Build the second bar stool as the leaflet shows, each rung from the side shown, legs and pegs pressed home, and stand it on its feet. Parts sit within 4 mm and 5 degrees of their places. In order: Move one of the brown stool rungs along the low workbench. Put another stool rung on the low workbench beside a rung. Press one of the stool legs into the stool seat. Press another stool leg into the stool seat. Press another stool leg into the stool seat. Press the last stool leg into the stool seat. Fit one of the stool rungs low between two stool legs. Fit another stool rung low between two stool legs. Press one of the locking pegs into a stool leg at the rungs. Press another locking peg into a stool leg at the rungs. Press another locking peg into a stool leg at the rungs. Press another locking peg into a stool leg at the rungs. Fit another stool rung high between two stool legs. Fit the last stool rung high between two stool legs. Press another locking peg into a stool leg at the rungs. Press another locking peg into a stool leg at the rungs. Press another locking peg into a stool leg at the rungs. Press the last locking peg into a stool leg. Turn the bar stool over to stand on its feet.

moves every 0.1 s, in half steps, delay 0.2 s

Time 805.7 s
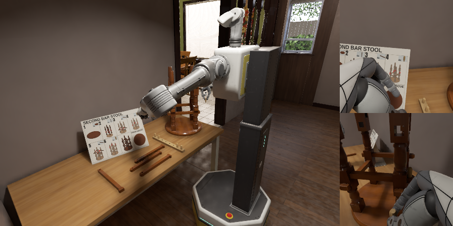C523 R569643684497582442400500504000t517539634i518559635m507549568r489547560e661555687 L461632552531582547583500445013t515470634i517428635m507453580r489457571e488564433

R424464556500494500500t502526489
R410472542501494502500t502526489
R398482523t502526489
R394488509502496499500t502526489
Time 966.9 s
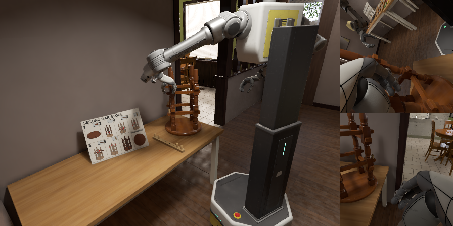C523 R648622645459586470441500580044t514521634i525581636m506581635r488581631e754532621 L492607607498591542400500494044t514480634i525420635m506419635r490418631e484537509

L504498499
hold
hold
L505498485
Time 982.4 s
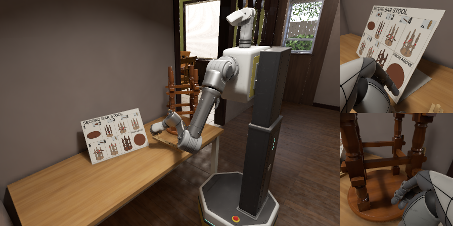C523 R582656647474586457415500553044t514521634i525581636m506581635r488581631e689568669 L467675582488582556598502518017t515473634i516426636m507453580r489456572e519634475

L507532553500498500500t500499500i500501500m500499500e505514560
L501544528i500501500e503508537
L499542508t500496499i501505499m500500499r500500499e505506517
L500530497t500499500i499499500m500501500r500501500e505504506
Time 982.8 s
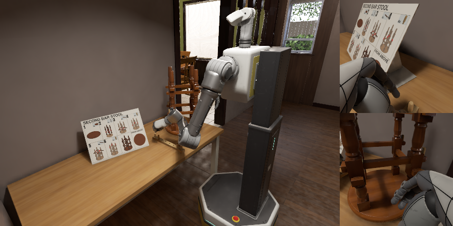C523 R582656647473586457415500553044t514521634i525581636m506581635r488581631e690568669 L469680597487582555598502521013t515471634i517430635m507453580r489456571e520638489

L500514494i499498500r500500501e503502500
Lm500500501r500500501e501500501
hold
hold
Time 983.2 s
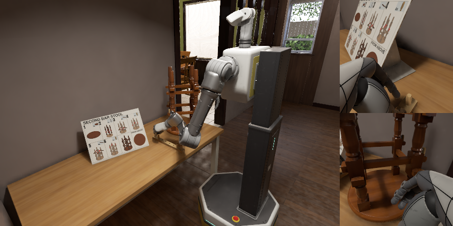C523 R582656647473586457415500553044t514521634i525581636m506581635r488581631e690568669 L469685597487582555598502521013t515470634i516429635m507453580r489456572e521638489

hold
hold
L497498497
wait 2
L500498497
hold
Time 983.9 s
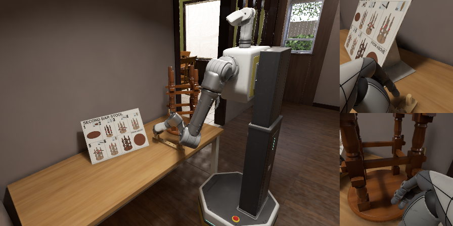C523 R582656647473586457415500553044t514521634i525581636m506581635r488581631e690568669 L468685597487582555598502521013t515470634i516428635m507453580r489456572e521638489

L500500497
L500506497501498501500
L500514497
L500522497
L500528500
L501526501
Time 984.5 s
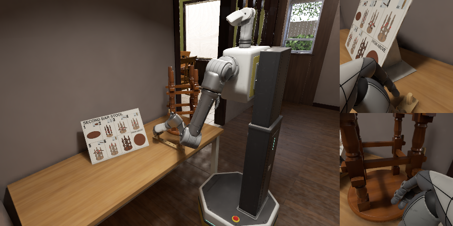C523 R582656647473586457415500553044t514521634i525581636m506581635r488581631e690568669 L468689597486582556598502522013t515470634i516428635m507453580r489456572e522639489

L501520501e498500507
L501514499
L500510497
hold
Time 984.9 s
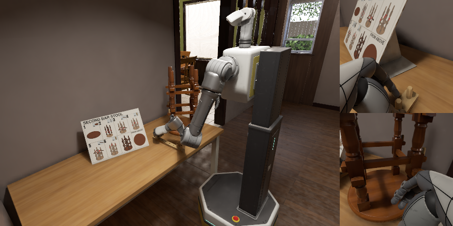C523 R582656647473586457415500553044t514521634i525581636m506581635r488581631e690568669 L468693597486582556598502522013t515470634i516428635m507453580r489456572e522639491

L501500499
hold
hold
hold
L499498496
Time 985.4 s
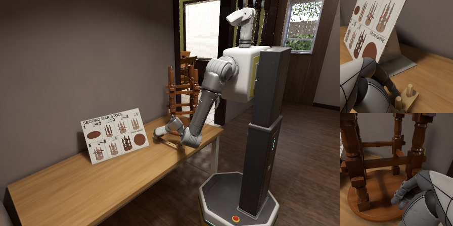C523 R582656647473586457415500553044t514521634i525581636m506581635r488581631e690568669 L469693597486582556598502522013t515470634i516428635m507453580r489456572e523639491

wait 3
Lt500497500i500503500
Lt501495500i500504500
Li500504500
Lt500496500i500505500
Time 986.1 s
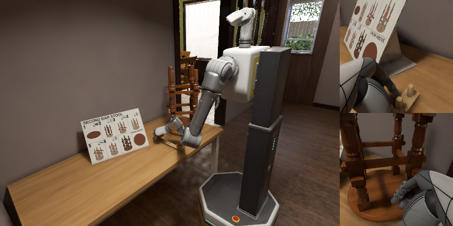C523 R582656647473586457415500553044t514521634i525581636m506581635r488581631e690568669 L468693597486582556598502522011t515469634i516430635m507453580r489456572e523639491

Lt500497500i500504500
Lt500497500i500505500
Lt501497500i501505500
Lt500496500i500503500
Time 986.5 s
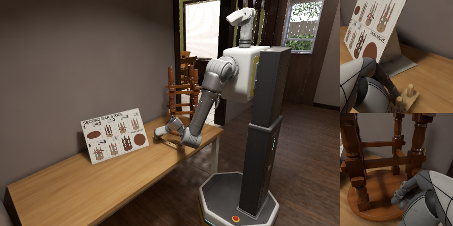C523 R582656647473586457415500553044t514521634i525581636m506581635r488581631e690568669 L468693597486582556598502522003t516464634i517435636m507453580r489456572e523639491

Lt501491498i502509497m500500499r500500499
Lt502481493i504519492m500500496r500500497
Lt503473488i505527487
Lt503474489m500500496r500500497
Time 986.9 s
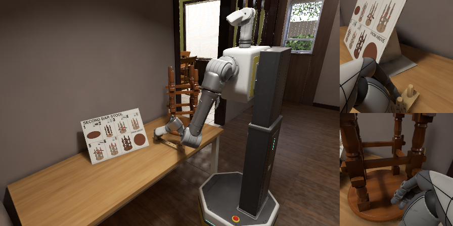C523 R582656647473586457415500553044t514521634i525581636m506581635r488581631e690568669 L468693597486582556598502522001t516463634i517437636m507453580r489456571e523639491

Lt503473489i503527488m500500497r500500497
L499496499t503473489m500500497r500500497
L499492499t503473489m500500497r500500497
L499486499t503473488m500500497r500499497
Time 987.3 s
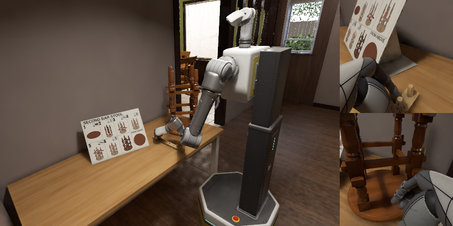C523 R582656647473586457415500553044t514521634i525581636m506581635r488581631e690568669 L468693597486582556598502522000t517462634i518438635m507453574r489456566e523639491

L500480497t503473488m500500497r500499497
L501476499t503473488m500500497r500499497
L501468499t503473489i505527487m500500497r500499497
L500464497t503473489m500499497e489494496
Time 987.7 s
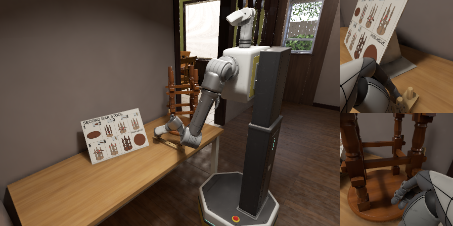C523 R582656647473586457415500553044t514521634i525581636m506581635r488581631e690568669 L468690597486582556598502522000t517461634i518438636m507453571r489455563e522639490

L499460499t503473489r500499498e486494496
L500452500500506500500t503473489r500499499e481490490
L503440497500516500500t503473489e470484475
L505428493500524500500t503473489e457472463
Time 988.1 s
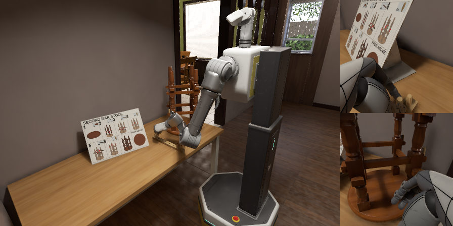C523 R582656647473586457415500553044t514521634i525581636m506581635r488581631e690568669 L468683597486582556598502522000t517462634i517438635m507452568r489454560e520638488

L503418495500532497500t503473489e444464458
L501410499500536497500t503473489e433454460
L501406501501536499500t503473489e427446466
L501406501500536500500t503473489e425438470
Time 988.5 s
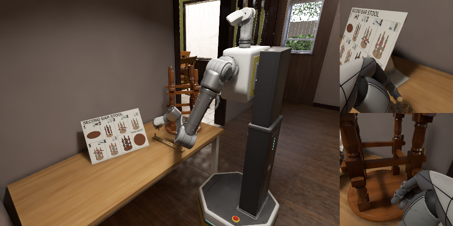C523 R582656647473586457415500553044t514521634i525581636m506581635r488581631e690568669 L470665597499582557600502500000t517462634i517438635m507452568r489454560e509631480

L506408500499536499500t503473489e427432471
L507410499500538497500t503473489e426428474
L506416500500538497500t503473489e429424477
L505420503501536499500t503473489e432422483
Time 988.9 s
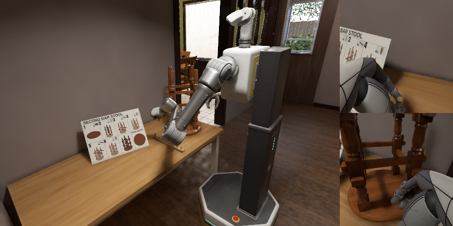C523 R582656647473586457415500553044t514521634i525581636m506581635r488581631e690568669 L471647597513582555597501475000t517462634i517438635m507452568r489454560e495617474

L507422507501536499500t503473489
L509426510500536500500t503473489
L508430515499536499500t503473489i505526488
L506434519500538497500t503473489
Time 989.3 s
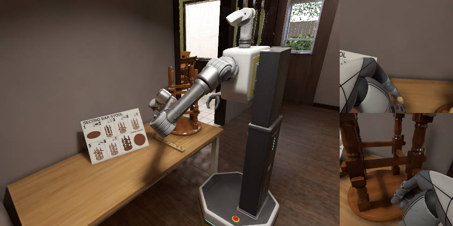C523 R582656647473586457415500553044t514521634i525581636m506581635r488581631e690568669 L473633598526582551589501454000t517462634i517438635m507452568r489454560e482602472

L507438523501538499500t503473489
L508444527501536499500t503473489
L508448530500536500500t503473489
L508454533500536500500t503473489
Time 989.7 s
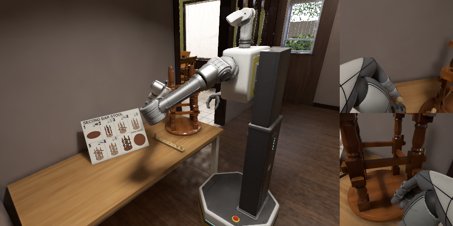C523 R582656647473586457415500553044t514521634i525581636m506581635r488581631e690568669 L476620603538582542574501432000t517462634i517438635m507452568r489454560e472586475

L508460533501536499500t503473489
L509462535501536499500t504473489
L510462539503536500500t504473489
L512460540501536501500t504473489e476448561
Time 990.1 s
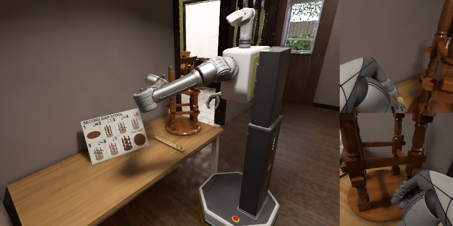C523 R582656647474586457415500553044t514521634i525581636m506581635r488581631e690568669 L478611610549582530551501414000t517462634i517438635m507452568r489454560e465574483

L513462539500534500500t504473489
L515460538500534500500t504473489
L518462535500536500500t504473489
L519466531501532501500t504473489
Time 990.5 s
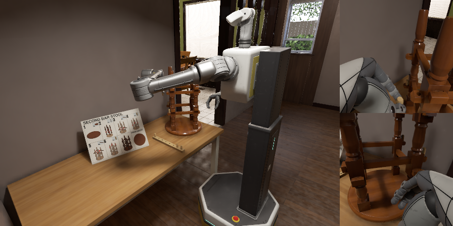C523 R582656647474586457415500553044t514521634i525581636m506581635r488581631e690568669 L481605617554582519531501405000t517462634i517438635m507452568r489454560e462565496

L521474527503526500500t504473489
L523486517500518500500t504473489
R500498497 L527500506t504473489
L523508499500502500500t504473489
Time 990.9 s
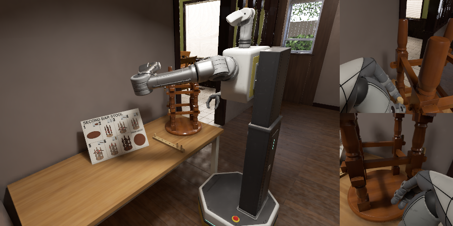C523 R582656647473586457415500553044t514521634i525581636m506581635r488581631e690568669 L485599623557582508510502401000t517462634i517438635m507452568r489454560e461564506

L513504497t504473489
L503500497t504473489
Lt504473489
Lt504473489
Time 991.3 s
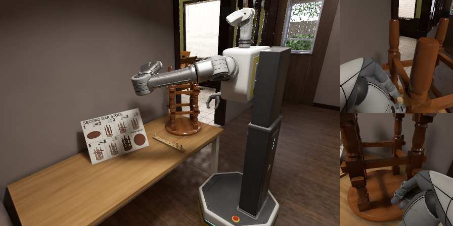C523 R582656646473586457415500553044t514521634i525581636m506581635r488581631e690568669 L489600624557582506508502400000t517461634i517438635m507452568r489454560e461565507

L501500499t504473489
L506500500t504473489
L508502501t504473489
L510502499500500497500t504473489
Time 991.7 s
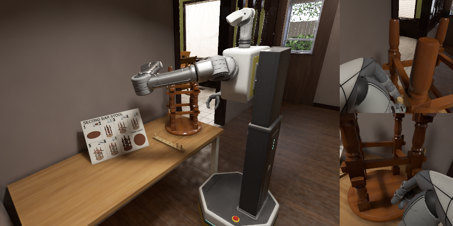C523 R582656647473586457415500553044t514521634i525581636m506581635r488581631e690568669 L489600624557582506508502400000t517461634i517438635m507452568r489454560e461565507

L507504499t504473489
Lt504473489
L500502497t504473489
L500502497t504473489
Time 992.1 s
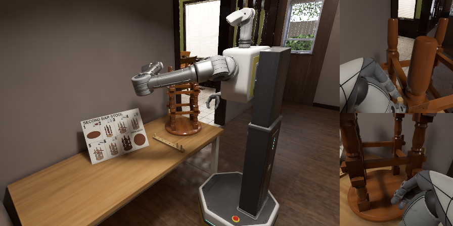C523 R582656647473586457415500553044t514521634i525581636m506581635r488581631e690568669 L490601624558581506508502400000t517461634i517438635m507452568r489454560e461566507

L500504497t504473489
L501506499t504473489
L501508499t504473489
L500508497t504473489
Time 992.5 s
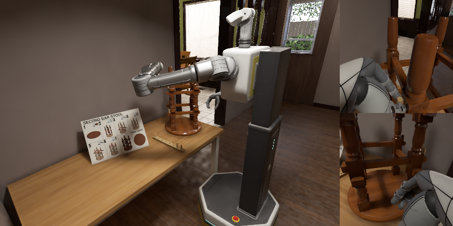C523 R582656647473586457415500553044t514521634i525581636m506581635r488581631e690568669 L490602624558581506508502400000t517461634i517438635m507452568r489454560e462566507

L500510497t504473489
L500498497t504473489
Lt504473489
Lt504473489
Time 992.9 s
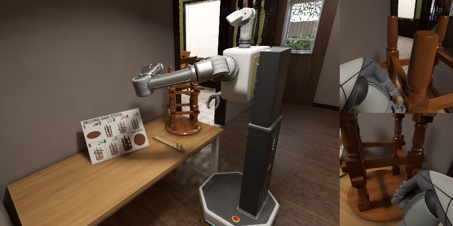C523 R582656646473586457415500553044t514521634i525581636m506581635r488581631e690568669 L491603624558581506508502400000t517461634i517438635m507452568r489454560e462567508

Lt504473489
Lt504473489
L500498497t504473489
Lt504473489
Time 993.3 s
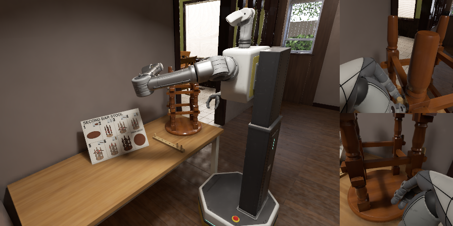C523 R582656647473586457415500553044t514521634i525581636m506581635r488581631e690568669 L490603624558581506508502400000t517461634i517438635m507452568r489454560e462567507

L499496496t504473489
L499494493t504473489
L500494494t504473489
Lt504473489
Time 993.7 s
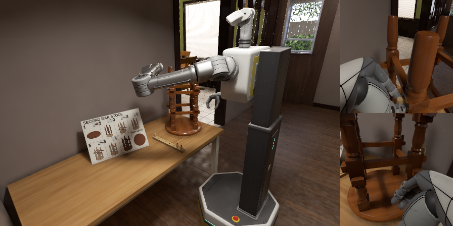C523 R582656647473586457415500553044t514521634i525581636m506581635r488581631e690568669 L490602624558581506508502400000t517461634i517438635m507452568r489454560e462567507

L501500499t504473489
L501502499t504473489
L501504499t504473489
L501504499t504473489
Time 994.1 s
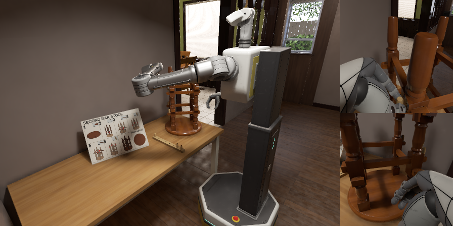C523 R582656647473586457415500553044t514521634i525581636m506581635r488581631e690568669 L490602624558581506508502400000t517461634i517438635m507452568r489454560e462567507

L502506496t504473489
L500508497t504473489
L500498497t504473489
Lt504473489
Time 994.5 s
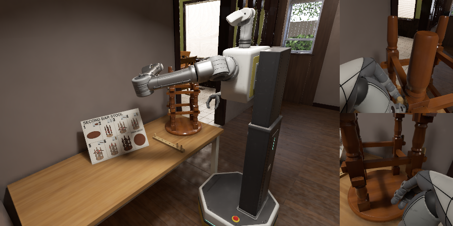C523 R582656646473586457415500553044t514521634i525581636m506581635r488581631e690568669 L490603624558581506508502400000t517461634i517438635m507452568r489454560e462567507

Lt504473489
Lt504473489
Lt504473489
L500498497t504473489
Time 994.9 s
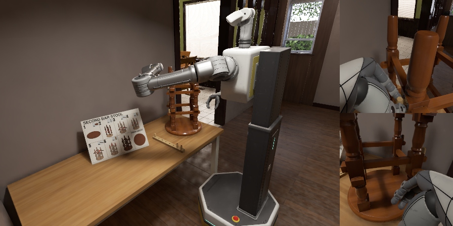C523 R582656647474586457415500553044t514521634i525581636m506581635r488581631e690568669 L490603624558581506508502400000t517461634i517438635m507452568r489454560e462567507

Lt504472488i505527487
L500502497t504472488
L500504497t504472488
L500506497t504472488
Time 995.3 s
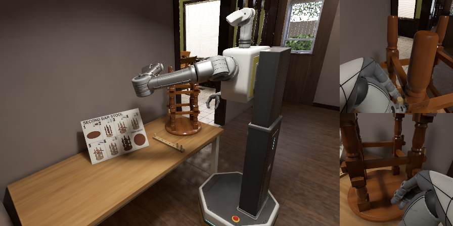C523 R582656647473586457415500553044t514521634i525581636m506581635r488581631e690568669 L490603624558581506508502400000t517461634i517438635m507452568r489454560e462567507

L500506497t504472488
L500506497t504472488
Lt504472488
L500504497
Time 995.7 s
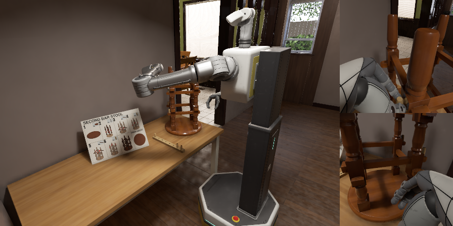C523 R582656647473586457415500553044t514521634i525581636m506581635r488581631e690568669 L490604624558581506508502400000t517461634i517438635m507452568r489454560e462568507

hold
L500502497
L500504497
hold
hold
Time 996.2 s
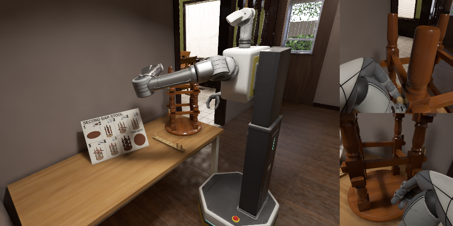C523 R582656647473586457415500553044t514521634i525581636m506581635r488581631e690568669 L490604624558581506508502400000t517461634i517438635m507452568r489454560e462568507

L500504497
hold
L500500497
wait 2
L503498497
L502498496
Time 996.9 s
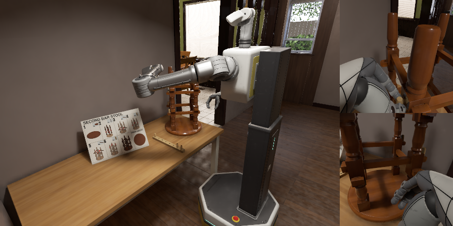C523 R582656647473586457415500553044t514521634i525581636m506581635r488581631e690568669 L490605624558581506508502400000t517461634i518438635m507452568r489454560e462568507

L502502496
hold
L500504497
L502504496
L502506496
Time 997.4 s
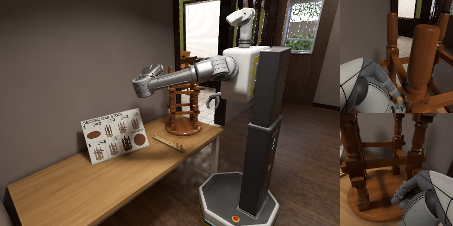C523 R582656647473586457415500553044t514521634i525581636m506581635r488581631e690568669 L490605624558581506508502400000t517461634i518438635m507452568r489454560e462568507

hold
L502508496
hold
hold
L500508497
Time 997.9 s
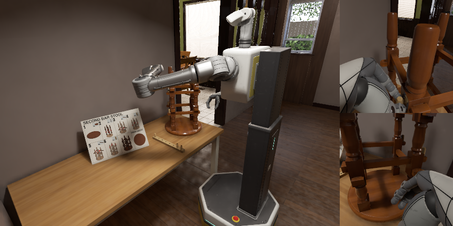C523 R582656647473586457415500553044t514521634i525581636m506581635r488581631e690568669 L491605624558581506508502400000t517461634i518438635m507452568r489454560e462568507

L500510497
hold
L502508496
L502508496
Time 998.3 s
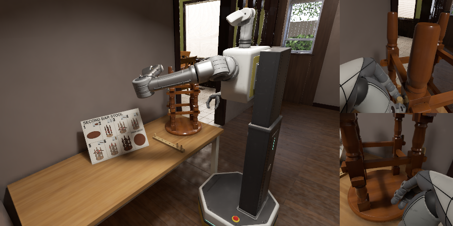C523 R582656647473586457415500553044t514521634i525581636m506581635r488581631e690568669 L490606624558581506508502400000t517461634i518438635m507452568r489454560e462569507

hold
L500508497501500499500
hold
L502510496
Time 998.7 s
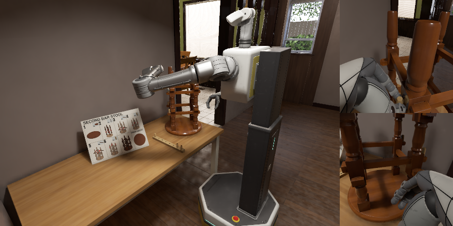C523 R582656647473586457415500553044t514521634i525581636m506581635r488581631e690568669 L490606624558581507508503400000t517461634i518438635m507452568r489454560e462569507

L499500499500500500500
hold
hold
L500500497
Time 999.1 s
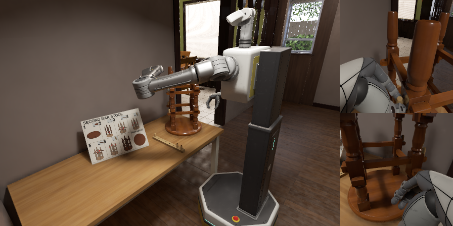C523 R582656647473586457415500553044t514521634i525581636m506581635r488581631e690568669 L490606624559581507508503400000t517461634i518438635m507452568r489454560e462570507

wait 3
L497498497
L499496499
L499496499
hold
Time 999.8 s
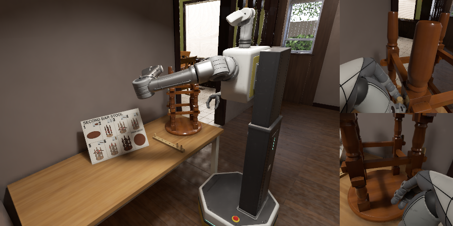C523 R582656647473586457415500553044t514521634i525581636m506581635r488581631e690568669 L490606624559581507508503400000t517461634i518438635m507452568r489454560e462569507

L500494497
L500492497
hold
L500498497
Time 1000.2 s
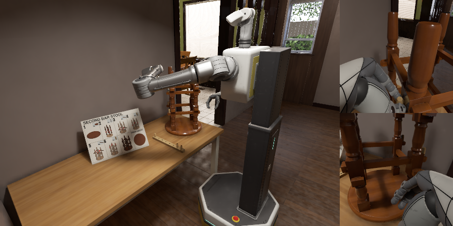C523 R582656647473586457415500553044t514521634i525581636m506581635r488581631e690568669 L490605624559581507508503400000t517461634i518438635m507452568r489454560e462569507

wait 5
Lt505476490i504524489
Lt502490497i501510497
Lt500501500i499500500
L500498497i499499500
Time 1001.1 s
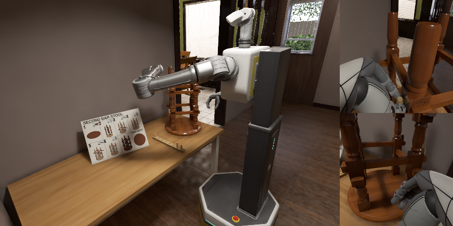C523 R582656647473586457415500553044t514521634i525581636m506581635r488581631e690568669 L490605624559581507508503400001t517462634i518438636m507452568r489454560e462569507

hold
Lt500500499i500499500
Lt500501499i500498499
Lt499505500i499494499m500500502r500501502
L500498497t499508500i500492499m500500504r500501506
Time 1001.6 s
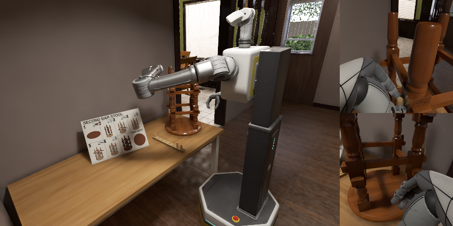C523 R582656647473586457415500553044t514521634i525581636m506581635r488581631e690568669 L490605624559581507508503400005t516465633i517435635m507452568r489454560e462569507

Lt499506500i499494500m500501504r500501506
Lt500502500m500501508r500501506
Lr500501505
L500498497m500499504r500501505
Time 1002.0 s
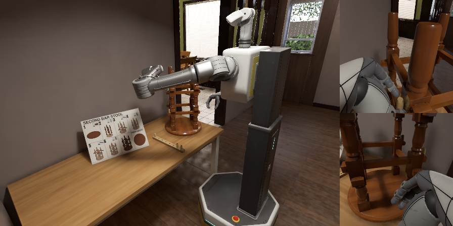C523 R582656647473586457415500553044t514521634i525581636m506581635r488581631e690568669 L490605624559581507508503400014t515471634i516428635m507453573r489455566e462569507

L497496497m500500502r500501503
L492494497m500500502
L482488497
L472480495m499500502
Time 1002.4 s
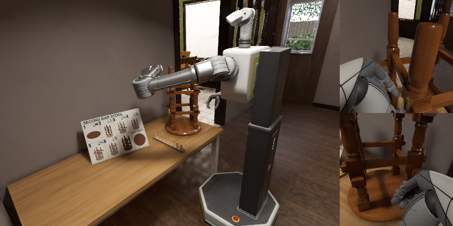C523 R582656647473586457415500553044t514521634i525581636m506581635r488581631e690568669 L489605624558581507508503400013t515470634i516428635m507453578r489456571e462569507

L465478488500494500500
L463482479500486500500
L471498470500476500500m500500501
L480518462499468501500
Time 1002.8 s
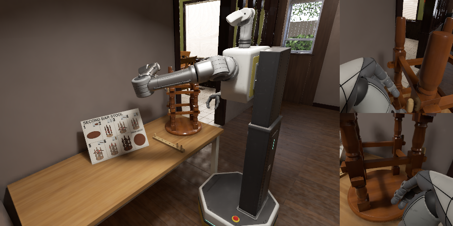C523 R582656647473586457415500553044t514521634i525581636m506581635r488581631e690568669 L482601622558581511515503401013t515470634i516428635m506453580r489457571e462567504

L489530457499464501500
L492536454499464499500
L491534454499464499500
L491534457500464500500
